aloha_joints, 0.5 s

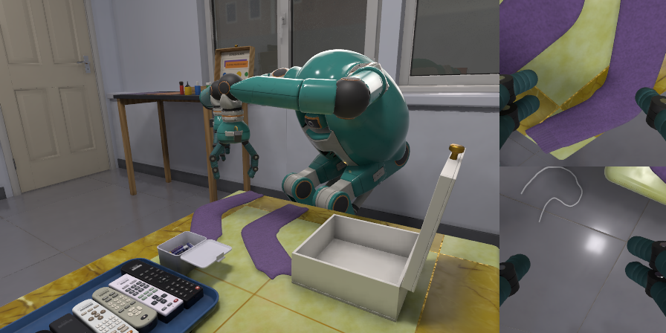R joints 105 61 -55 120 83 -101 31, 486 -125 129, -1 -1 -100, 65 76 -1, 79, tips 0 -53 146, 12 44 147, -12 44 147. L joints 112 66 -60 99 -93 96 38, 588 183 150, 0 -1 -100, 94 -34 0, 80, tips 0 53 146, 12 -44 147, -12 -44 147. Torso joints 136. Base. Camera 965 977 413, -45 -85 -27, -88 48 -3
[1.950, 1.151, -1.040, 1.726, -1.627, 1.671, 0.664, 0.63, 0.000, 0.053, 0.146, 0.012, -0.044, 0.147, -0.012, -0.044, 0.147, 1.825, 1.060, -0.954, 2.087, 1.452, -1.762, 0.535, 0.63, 0.000, -0.053, 0.146, 0.012, 0.044, 0.147, -0.012, 0.044, 0.147, 0.136, 0.000, 0.000, 0.000]

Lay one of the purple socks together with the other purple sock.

[1.969, 1.076, -1.046, 1.382, -1.682, 1.656, 1.283, 0.39, 0.000, 0.035, 0.146, 0.012, -0.029, 0.147, -0.012, -0.029, 0.147, 2.023, 0.697, -1.151, 1.931, 1.429, -1.721, 1.303, 0.38, 0.000, -0.034, 0.146, 0.012, 0.028, 0.147, -0.012, 0.028, 0.147, 0.137, 0.000, 0.000, 0.000]
